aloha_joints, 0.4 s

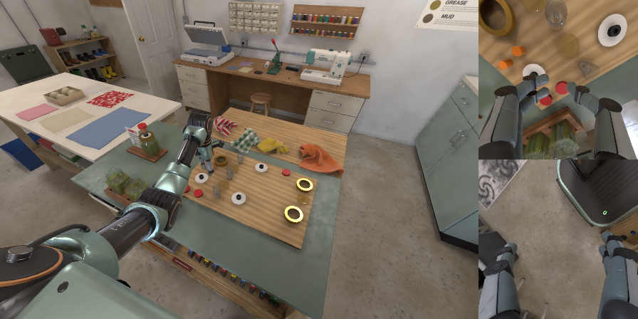R joints -41 8 86 6 -56 -50, 51 -301 639, -18 -4 -98, 61 78 -15, 126, tips 0 -75 146, 12 74 147, -12 74 147. L joints 41 15 65 12 -108 40, 603 363 990, -1 0 -100, -69 -72 1, 26, tips 0 21 144, 12 -22 146, -12 -22 146. Torso joints 822. Base. Camera 129 30 1588, 67 27 -69, 37 -93 0
[0.722, 0.266, 1.140, 0.211, -1.885, 0.694, 0.21, 0.000, 0.021, 0.144, 0.012, -0.022, 0.146, -0.012, -0.022, 0.146, -0.708, 0.143, 1.506, 0.096, -0.978, -0.877, 1.00, 0.000, -0.075, 0.146, 0.012, 0.074, 0.147, -0.012, 0.074, 0.147, 0.822, 0.000, 0.000, 0.000]

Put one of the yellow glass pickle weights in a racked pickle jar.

[0.779, 0.139, 1.008, 0.101, -1.794, 0.946, 0.25, 0.000, 0.025, 0.146, 0.012, -0.024, 0.147, -0.012, -0.024, 0.147, -0.709, 0.143, 1.507, 0.096, -0.977, -0.877, 1.00, 0.000, -0.075, 0.146, 0.012, 0.074, 0.147, -0.012, 0.074, 0.147, 0.822, 0.000, 0.000, 0.000]
